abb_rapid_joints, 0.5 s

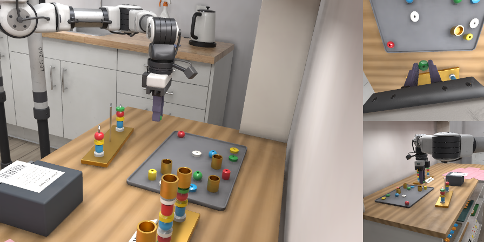R joints -71 91 88 114 89 92 114, 676 113 112, 0 1 -100, 39 -92 -1, 25. Torso joints 640. Base. Camera 1141 -587 436, -45 81 -37, 85 52 9
MoveAbsJ [-71.4,90.9,88.3,114.2,88.9,91.6,113.9], vmax, fine, tool0;
g_MoveTo 25.0;
Set_torso [639.5];
Set_base [0.0,0.0,0.0];

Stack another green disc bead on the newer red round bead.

MoveAbsJ [-65.4,93.9,84.0,127.1,83.2,92.9,94.6], vmax, fine, tool0;
g_MoveTo 21.4;
Set_base [-0.3,0.1,0.0];
